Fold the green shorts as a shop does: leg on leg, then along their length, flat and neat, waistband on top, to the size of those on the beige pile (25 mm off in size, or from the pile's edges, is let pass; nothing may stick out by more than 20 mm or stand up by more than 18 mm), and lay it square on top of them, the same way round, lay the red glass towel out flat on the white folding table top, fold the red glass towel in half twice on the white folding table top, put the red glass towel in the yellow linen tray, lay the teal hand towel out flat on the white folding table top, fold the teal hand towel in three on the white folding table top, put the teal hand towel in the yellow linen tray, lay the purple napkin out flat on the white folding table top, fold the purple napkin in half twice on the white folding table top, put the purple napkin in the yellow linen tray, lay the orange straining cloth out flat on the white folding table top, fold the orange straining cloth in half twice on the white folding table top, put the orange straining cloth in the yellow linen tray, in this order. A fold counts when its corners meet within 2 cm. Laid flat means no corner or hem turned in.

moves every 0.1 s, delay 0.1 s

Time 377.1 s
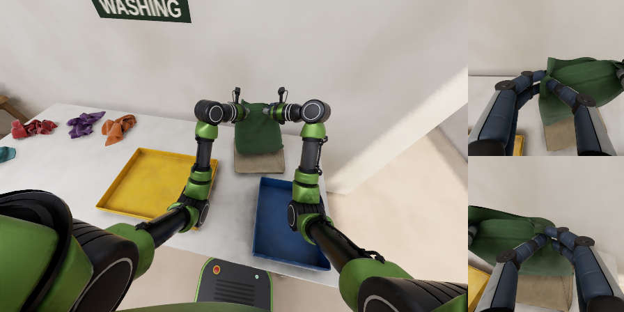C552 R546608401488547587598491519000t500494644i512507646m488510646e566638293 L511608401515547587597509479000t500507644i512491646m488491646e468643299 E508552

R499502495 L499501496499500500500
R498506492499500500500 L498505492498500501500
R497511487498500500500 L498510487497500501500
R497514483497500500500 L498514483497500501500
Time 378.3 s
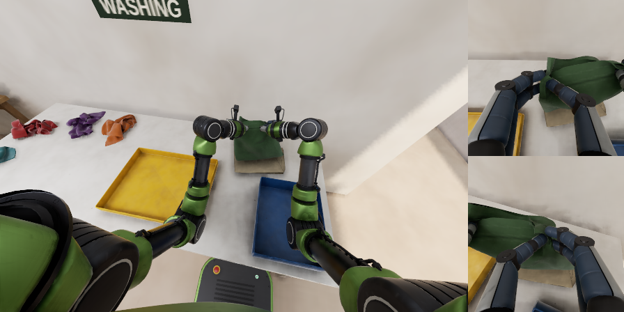C552 R544622387488556582598492520000t500494644i512507646m488510646e565646281 L509622387514557581597509478000t500507644i512491646m488491646e466649288 E508552

R498518480496500499500 L499517480496499500500
R499517481496500500500 L499517481496499500500
R499514483497500500500 L499514483497500500500
R500510487 L499511487498500501500
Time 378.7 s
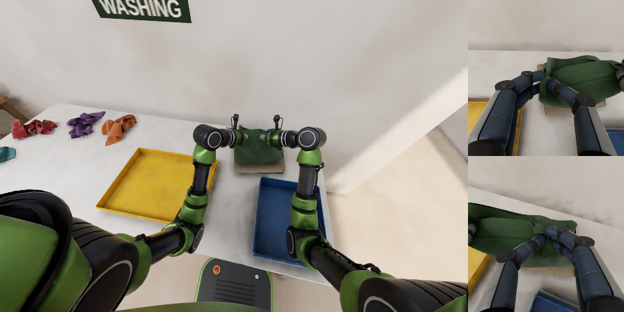C552 R544628380488560579598492521000t500494644i512507646m488510646e564650275 L509628380513561579597508478000t500507644i512491646m488491646e464652282 E508552

R500505492499500499500 L499506492
R500502496
L500500498
hold
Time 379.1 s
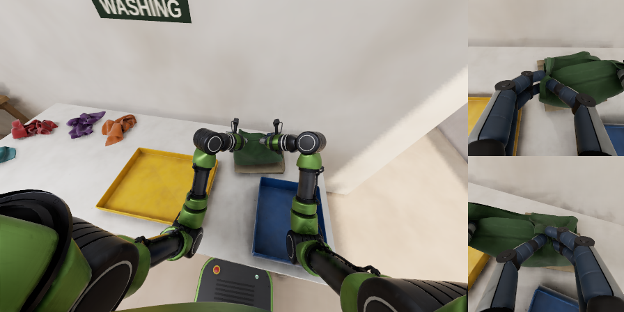C552 R544631378489561578597492521000t500494644i512507646m488510646e564651272 L509631378512562578597509478000t500507644i512491646m488491646e463653279 E508552

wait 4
R499498496 L499498497
R499497494499500500500 L498497494499500500500
R498495489 L497495490
R498494487499500500500 L497494487
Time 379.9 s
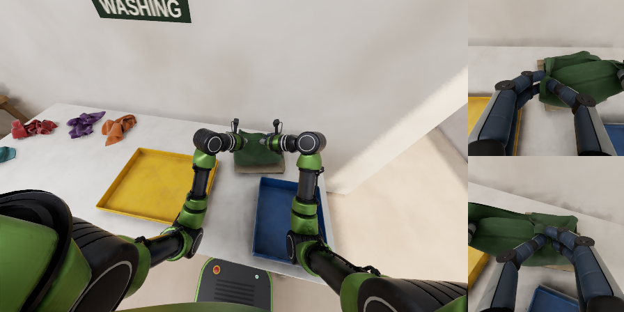C552 R543630377489561578597492521000t500494644i512507646m488510646e564651271 L509630377512562578597509478000t500507644i512491646m488491646e463653279 E508552

R497493485499500500500 L497493485499500500500
R497493485 L497493484
R498493485499500500500 L497493484499501500500
R498493485499500500500 L497493484498501500500
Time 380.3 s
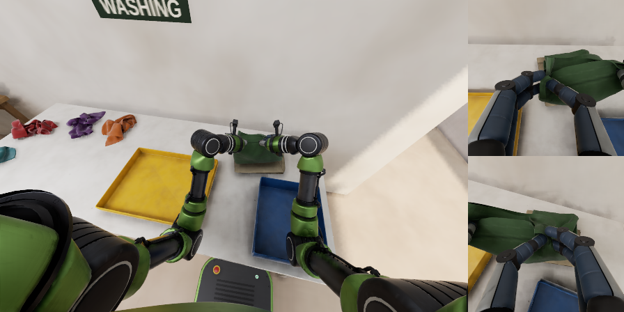C552 R543628372489562577597492521000t500494644i512507646m488510646e564652270 L508628373513563577597508477000t500507644i512491646m488491646e463654277 E508552

R498493485498500500500 L497493484
R497493485 L496493485
R498493487 L497494487499500500500
R498495490 L497495489
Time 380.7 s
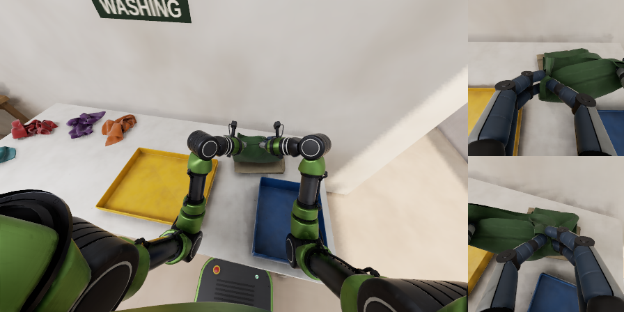C552 R542626368489564576597492521000t500494644i512507646m488510646e563652269 L507626368513564576597508476000t500507644i512491646m488491646e463654276 E508552

R499496494
L499498496
hold
hold
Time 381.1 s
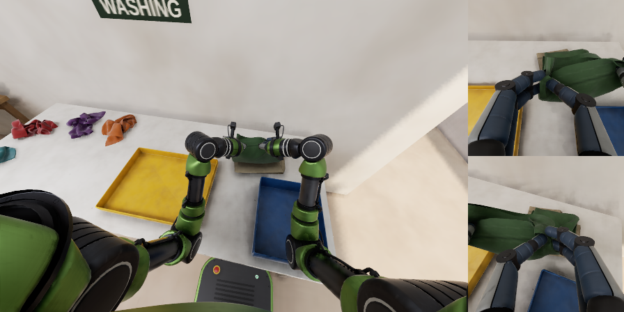C552 R541625365489564576597492521000t500494644i512507646m488510646e563652269 L506625365513564575597508476000t500507644i512491646m488491646e463654276 E508552

hold
R500499498
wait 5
R500498496499500500500 L500498496
R501497493 L500497493499500500500
R501496490499500499500 L500496489
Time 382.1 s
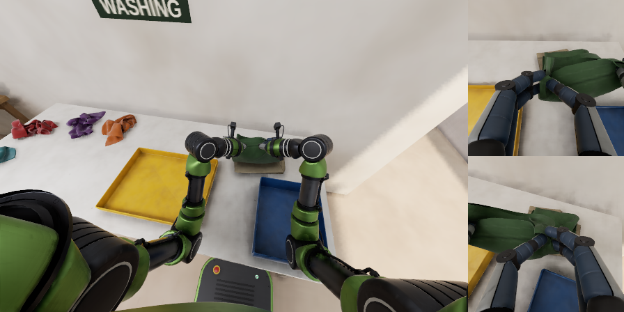C552 R541625365488564576597493521000t500494644i512507646m488510646e563652269 L506625365513565575597508476000t500507644i512491646m488491646e463654276 E508552

R502496487498500499500 L501495487498499501500
R501495485 L501494485
R502495484498500500500t500513493i500488494m500489495 L501494485498499501500
R501496486t500512494i500489495m500490496 L500495487
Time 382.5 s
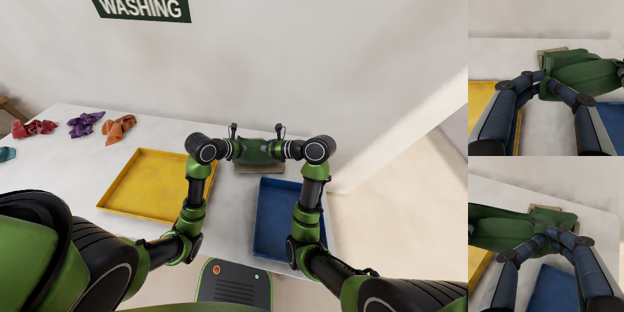C552 R542624361489566575597492521000t500494644i512507646m488510646e563652268 L507624361512566574597508477000t500507644i512491646m488491646e463654275 E508552

R501496489498500499500m500491496 L500496490
Rt500515493i500487494m500488495 L500497494499500500500t500484492i500513494m500512494
Rt500518490i500485492m500486493 Lt500481490i500515493m500514493
Rt500520488i500482491m500483492 Lt500479488i500517492m500517492
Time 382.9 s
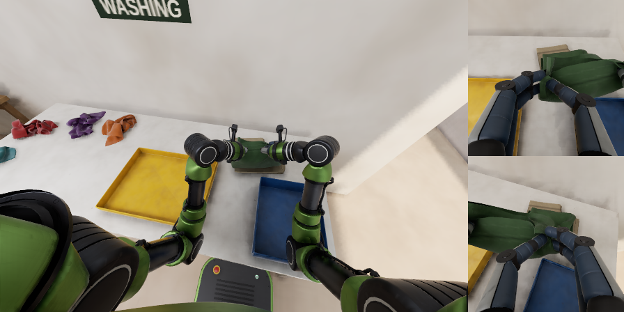C552 R542623358489567573597492521000t500494644i512507646m488510646e563653268 L507623358512567573597508477000t500507644i512491646m488491646e464654275 E508552

Rt500523486i500480490m500481491 Lt500476485i500519490m500519490
Rt500525484i500478488m500479489 Lt500474483i500522489m500521489
Rt500527482i500477487m500478488 Lt500473482i500522488m500522488
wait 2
R500496504502500501500t500526483 L500496504501500500500
R500493510503500501500 L500493510503500500500
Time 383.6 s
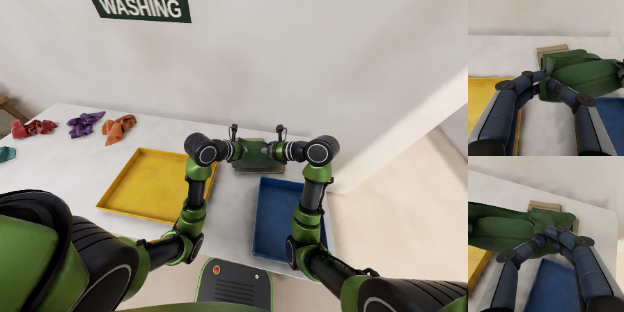C552 R542623358489567573597492521000t500494643i512506646m488509646e564652268 L507623358512567573597508477000t500506644i512492645m488492646e464654275 E508552

R501488519505500501500 L501488519505500499500
R501484525507500501500 L501485526507500499500
R501482529508500501500 L501483530508500499500
R500481530508500501500 L501482532508500499500
